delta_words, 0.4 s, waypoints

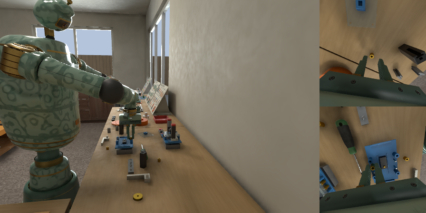R -151 358 973, 0 100 0, -99 0 -16, 13. L -191 395 1305, 0 100 0, -91 0 -41, 32. Base. Camera 1216, 0 20 98, 100 -1 0

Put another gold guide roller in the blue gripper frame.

R left 1 down 3 tipaway 0 close 13 L right 0 B500500500
